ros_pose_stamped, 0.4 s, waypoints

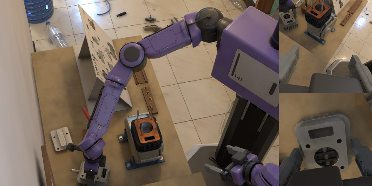R 599 -312 56, 0 -1 -100, 84 54 0, 94. L 395 63 355, -10 -80 -59, -99 13 0, 94. Base. Camera 1100 268 1592, -47 -37 -80, -66 75 5
right_pose: {position: {x: 0.5989, y: -0.3122, z: 0.0559}, orientation: {x: 0.482, y: 0.876, z: -0.002, w: 0.002}}
right_gripper: {position: 0.0940}
left_pose: {position: {x: 0.3946, y: 0.0635, z: 0.3546}, orientation: {x: 0.588, y: -0.670, z: 0.299, w: 0.339}}
left_gripper: {position: 0.0940}
base: {forward: 0.0000, left: 0.0000, turn_left: 0.000}

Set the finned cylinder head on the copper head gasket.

right_pose: {position: {x: 0.5988, y: -0.3128, z: 0.0578}, orientation: {x: 0.482, y: 0.876, z: -0.002, w: 0.002}}
right_gripper: {position: 0.0540}
left_pose: {position: {x: 0.3945, y: 0.0632, z: 0.3546}, orientation: {x: 0.588, y: -0.670, z: 0.299, w: 0.340}}
